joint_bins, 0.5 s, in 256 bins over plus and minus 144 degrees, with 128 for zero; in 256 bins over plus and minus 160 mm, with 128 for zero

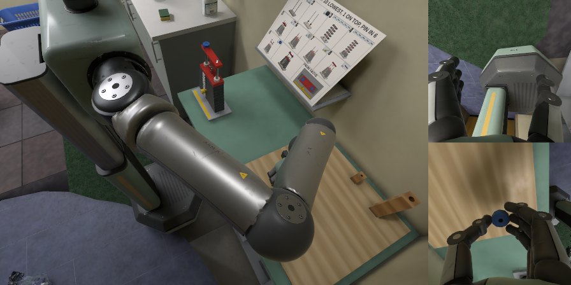R joints 99 71 -117 107 -73 -6 -44, 444 -440 987, 3 -6 -100, -98 19 -4, 28, tips 0 -22 145, 23 17 146, 0 24 147, -23 17 146. L joints 0 27 -106 29 -1 6 -90, -21 363 471, -17 -12 -98, 96 -25 -13, 126, tips 0 76 145, 23 -74 147, 0 -74 147, -23 -74 147. Torso joints 857. Base. Camera 95 -561 1701, 23 45 -86, 91 -42 2

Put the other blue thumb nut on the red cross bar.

136 115 126 138 126 133 111 26 128 129 127 128 127 128 128 128 128 128 128 128 128 128 128 128 128 128 128 255 128 128 128 128 128 128 128 128 128 128 128 128 128 128 128 128
